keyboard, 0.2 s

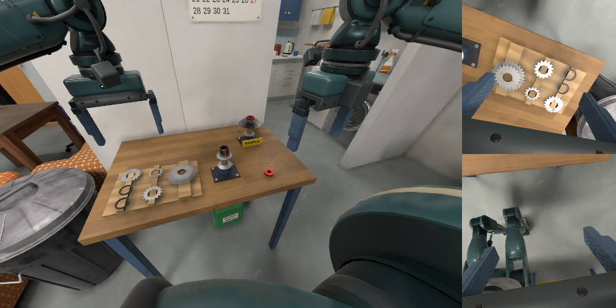R 174 168 271, 0 100 0, 91 0 42, 110. L -226 178 305, 0 100 0, -91 0 -42, 110. Base. Camera 467, 0 62 79, 100 0 0

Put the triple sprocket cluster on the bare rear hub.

B 19 -33 -1.9
